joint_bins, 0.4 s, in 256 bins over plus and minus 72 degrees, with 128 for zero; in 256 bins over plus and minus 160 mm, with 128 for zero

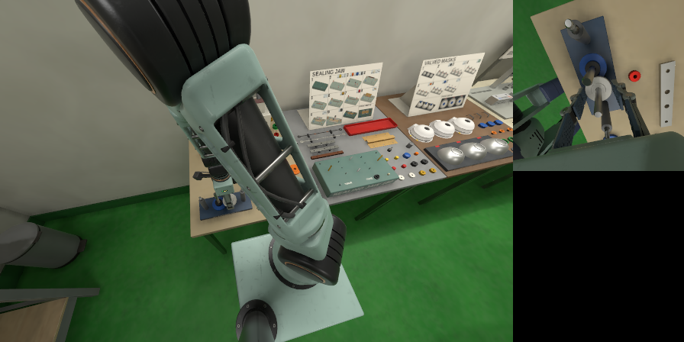R joints -51 28 -23 137 31 21 91, 304 160 60, -1 0 -100, 100 0 -1, 57. Torso joints 380. Base. Camera -11 119 704, 54 -13 -83, -23 -97 0

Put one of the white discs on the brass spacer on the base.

128 128 128 128 128 128 128 133 128 128 128 128
